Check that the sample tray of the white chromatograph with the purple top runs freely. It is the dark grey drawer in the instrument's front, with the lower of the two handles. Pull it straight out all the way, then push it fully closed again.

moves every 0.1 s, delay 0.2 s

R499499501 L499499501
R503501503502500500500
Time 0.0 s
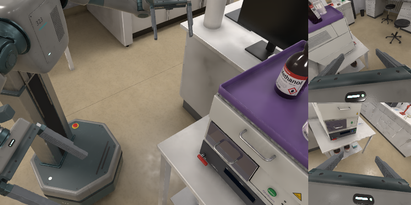C549 R459640312574566486491490401128e359661305 L521646464511560421401504489128e485669566

R509504505505501500500
R518509509509501500500
R526514512514502500500
R534518515518502499500
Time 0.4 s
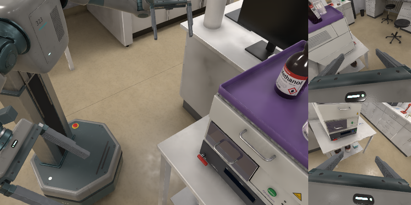C549 R462641313573567489490494401128e359660305 L521646464511560421401504489128e485669566

R540521517521503499500
R544523517522503499500
R545524518523503499500
R546523518523504499500
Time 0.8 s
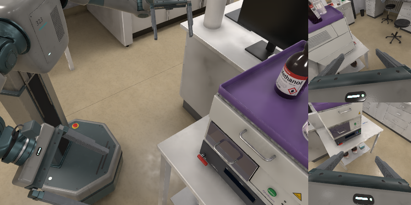C549 R474648318573568502488516402128e363658303 L521646464511560421401504489128e485668566

R546523518524504499500e515488493
R546523518524504499500
R546523518524503499500
R546522517524503499500
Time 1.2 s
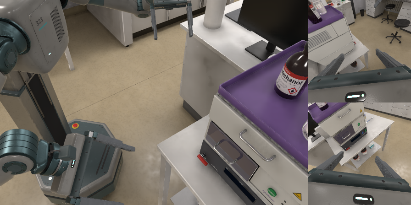C549 R490656324573566517483542411128e368654301 L521646464511560421401504489128e485668566

R547522517524504499500
R547522517524504499500e536524506
R546521518524504499500e541537512
R547521519524503499500
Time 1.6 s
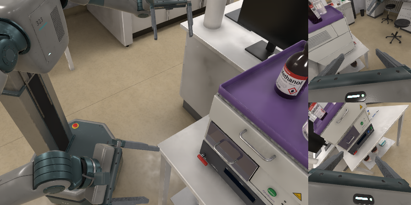C549 R506665329574560532480564426128e377654300 L521646464511560421401504489128e485668566

R547520520524503499500
R548520521523503499500
R547519522523504499500
R545518521522504499500
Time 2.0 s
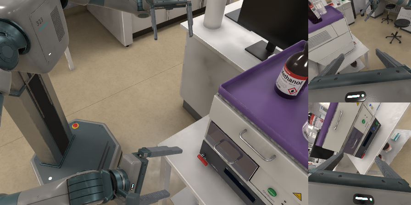C549 R521672335575549545477582448128e391669306 L521646464511560421401504489128e485668566

R542516520521504499500
R536514517518503499500
R530511514515503499500
R522508511512502500500
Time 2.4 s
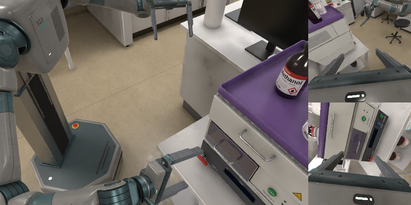C549 R536678342577537552476592470128e403680315 L521646464511560421401504489128e485668566

R516505508509502500500
R509503506
hold
hold
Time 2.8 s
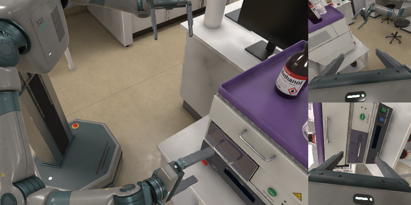C549 R542681345578531555475595482128e409684320 L521646464511560421401504489128e485668566

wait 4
R498498501
hold
hold
R499498501
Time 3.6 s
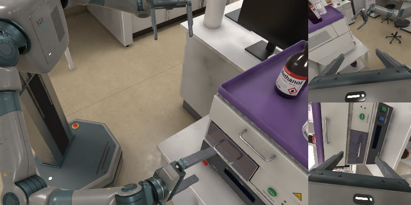C549 R543681345578530555475595482128e409684321 L521646464511560421401504489128e485669566

hold
hold
R500499502500500500472
R507501506
R515504512500500500460
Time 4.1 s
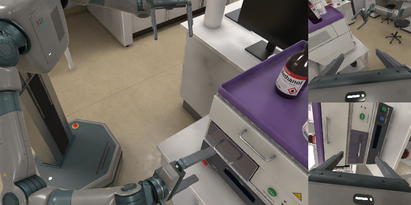C549 R543681345578531555475595482110e409684320 L521646464511560421401504489128e485669566

R525507519500500500460
R532510524500500500470
R537512527
R537513526e537507526
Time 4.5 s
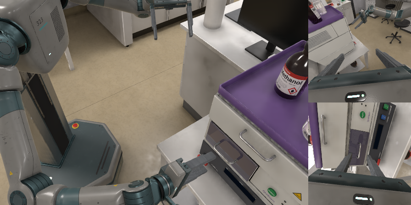C549 R550683351578530555475595483041e416685324 L521646464511560421401504489128e485669566

R530510522
R522507517
R513504511
R507502506
